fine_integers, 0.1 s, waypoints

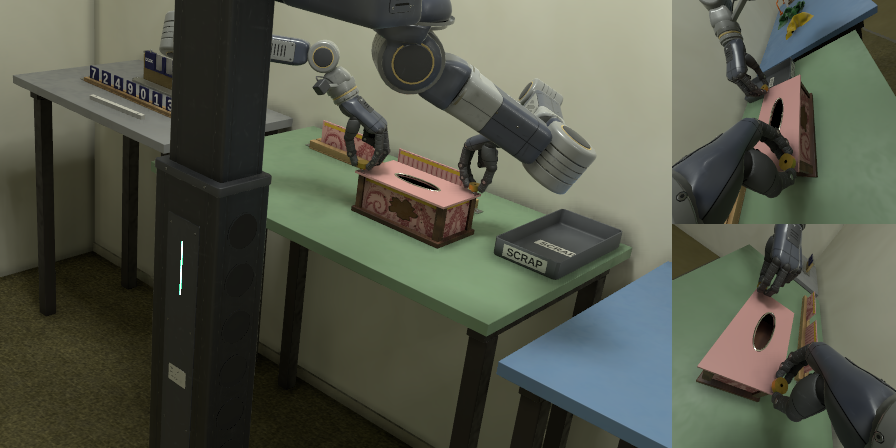R 507 -107 115, 0 -1 -100, 17 98 -1, 19, tips 15 30 124, 23 64 125, 6 64 124, -10 41 57, -22 41 52. L 400 112 115, 0 1 -100, -46 89 1, 18, tips 15 -30 124, 24 -63 125, 6 -63 124, -10 -41 57, -21 -40 52. Base. Camera -1058 -1076 764, 70 60 -39, 68 -73 10
50662,-10731,11462,2756,31283,-145,1910,1527,2967,12363,2326,6397,12507,639,6356,12407,-974,4129,5683,-2155,4134,5185,40006,11173,11482,-7403,30529,99,1812,1513,-2988,12354,2398,-6261,12486,638,-6339,12443,-971,-4121,5744,-2136,-4003,5198,0,0,0

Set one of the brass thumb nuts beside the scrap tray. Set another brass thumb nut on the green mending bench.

50633,-10688,11484,-5957,30842,-114,410,1463,4267,12059,2222,5648,12264,622,5865,12212,-1018,4366,5552,-2113,4109,5212,40188,11202,11526,-15517,27317,8,380,1692,-4271,11964,2214,-5653,12336,611,-5654,12166,-971,-4221,5644,-2103,-4021,5166,23,-5,0
